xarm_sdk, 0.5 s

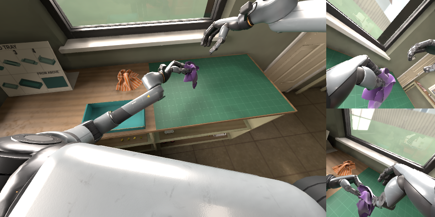R 639 -106 1127, -18 34 -93, 87 49 1, 44, tips 17 16 123, 26 77 125, 6 77 124, -15 77 121. L 613 -34 1008, 20 -96 -19, -98 -21 2, 0, tips 15 -41 124, 24 -54 126, 6 -46 124, -13 -48 121. Base. Head 10 60. Camera 116 11 1416, 49 9 -87, 17 -98 0
right.set_servo_cartesian([638.8, -105.7, 1126.9, 179.1, -22.3, 119.8])
right.set_gripper_position(389)
right.move_thumb(16.8, 16.4, 123.2)
right.move_index(26.3, 77.0, 124.5)
right.move_middle(5.6, 76.8, 124.4)
right.move_ring(-15.2, 76.6, 120.7)
left.set_servo_cartesian([613.4, -33.9, 1008.0, 173.7, -79.1, -71.8])
left.set_gripper_position(0)
left.move_thumb(15.5, -41.3, 124.3)
left.move_index(24.0, -53.8, 125.9)
left.move_middle(5.6, -46.2, 124.0)
left.move_ring(-12.6, -47.6, 120.7)
base.move(0.0, 0.0, 0.0)
head.move(10.0, 60.1)

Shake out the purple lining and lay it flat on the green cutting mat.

right.set_servo_cartesian([635.4, -132.4, 1137.7, 178.3, -29.7, 118.5])
right.move_thumb(16.9, 15.9, 123.8)
right.move_index(26.1, 77.0, 124.9)
right.move_ring(-15.7, 76.6, 120.6)
left.set_servo_cartesian([613.2, -33.3, 1009.1, 173.8, -79.1, -71.9])
left.move_thumb(18.7, -59.4, 117.5)
left.move_index(23.0, -41.5, 121.8)
left.move_middle(5.6, -43.2, 122.2)
left.move_ring(-13.1, -47.5, 120.8)
base.move(0.1, 0.0, 0.0)
head.move(9.9, 60.0)
